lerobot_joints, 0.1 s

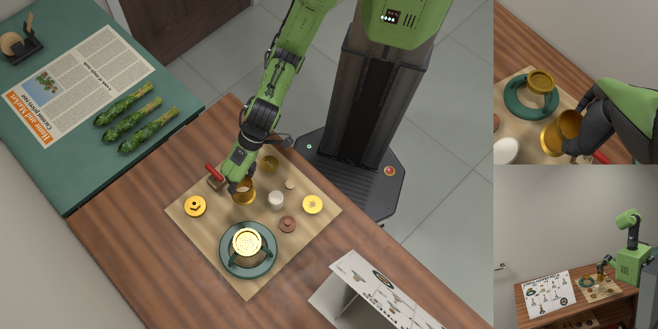R joints 3 15 117 -86 25, 479 -255 159, 0 0 -100, 93 -36 0, 34, tips 15 13 125, 15 79 125, 6 45 63, -10 42 57. Torso joints 848. Camera 912 -24 1271, -39 -19 -90, -36 93 -4
{"j1.pos": 2.6, "j2.pos": 14.8, "j3.pos": 117.0, "j4.pos": -85.6, "j5.pos": 25.0, "grip.pos": 35, "thumb_x.pos": 15.1, "thumb_y.pos": 13.4, "thumb_z.pos": 124.6, "index_x.pos": 14.6, "index_y.pos": 79.4, "index_z.pos": 125.4, "middle_x.pos": 6.1, "middle_y.pos": 44.7, "middle_z.pos": 63.5, "ring_x.pos": -9.9, "ring_y.pos": 41.9, "ring_z.pos": 56.6, "t1.pos": 848.0}

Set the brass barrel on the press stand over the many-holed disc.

{"j1.pos": 10.8, "j2.pos": 11.0, "j3.pos": 112.7, "j4.pos": -88.0, "j5.pos": 18.0, "grip.pos": 20, "thumb_x.pos": 16.2, "thumb_y.pos": 35.0, "thumb_z.pos": 121.2, "index_x.pos": 16.9, "index_y.pos": 57.6, "index_z.pos": 121.4, "middle_x.pos": 6.1, "middle_y.pos": 45.2, "middle_z.pos": 63.0, "ring_x.pos": -9.9, "ring_y.pos": 42.8, "ring_z.pos": 55.6, "t1.pos": 848.1}
